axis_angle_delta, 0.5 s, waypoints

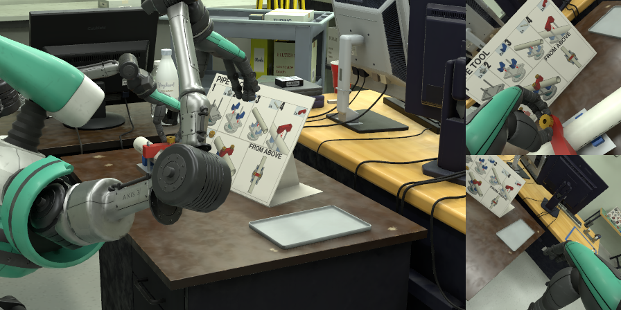R 429 -285 385, 0 0 -100, 100 0 0, 96, tips 15 -12 123, 21 106 124, 4 106 125, -13 107 122, -28 104 102. L 700 251 145, -1 0 -100, -96 30 1, 18, tips 14 -31 124, 24 -63 125, 7 -64 124, -10 -40 62, -21 -39 56. Base. Camera -452 -1378 700, 62 73 -29, 77 -64 0

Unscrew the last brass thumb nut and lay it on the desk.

right position: 0.0 -0.1 0.0; rotation: 0.47 -0.88 0.05 0.1
left position: 0.1 -0.1 0.1; rotation: 0.00 0.00 1.00 64.2; gripper: 0.3; thumb: 0.3 -1.9 -0.7; index: -0.2 0.9 -0.3; middle: 0.0 0.9 -0.4; ring: 0.0 0.0 -0.4; little: 0.0 0.0 -0.3
base: 0.0 0.0 0.0
